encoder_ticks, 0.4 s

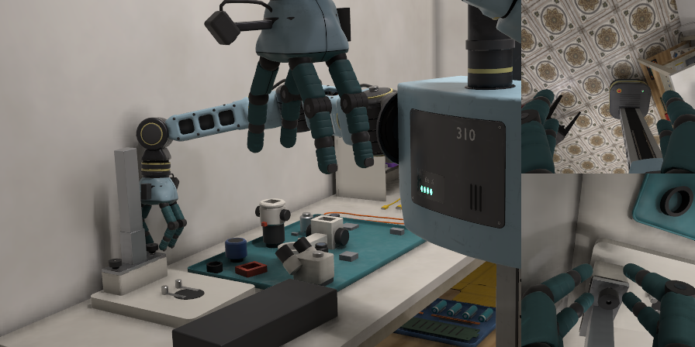R joints 79 99 -91 67 104 -78 -167, 316 -679 87, 11 9 -99, -67 74 0, 31, tips 18 -24 131, 19 24 131, -19 24 131, -19 -25 131. L joints 132 34 -103 66 -62 115 -56, 495 237 430, 0 0 -100, 0 -100 0, 112, tips 19 66 131, 19 -66 131, -19 -66 131, -19 66 131. Torso joints 625. Base. Camera 886 901 567, -45 -87 -20, -88 47 -5
2952,3177,1011,2808,3233,1164,151,31,18,-24,131,19,24,131,-19,24,131,-19,-25,131,3554,2438,878,2796,1340,3353,1406,112,19,66,131,19,-66,131,-19,-66,131,-19,66,131,625,0,0,2048

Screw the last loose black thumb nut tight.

2950,3180,1011,2816,3232,1170,172,25,18,-22,131,19,21,131,-19,20,131,-19,-22,131,3554,2437,878,2795,1340,3353,1406,112,19,66,131,19,-66,131,-19,-66,131,-19,66,131,625,0,0,2048
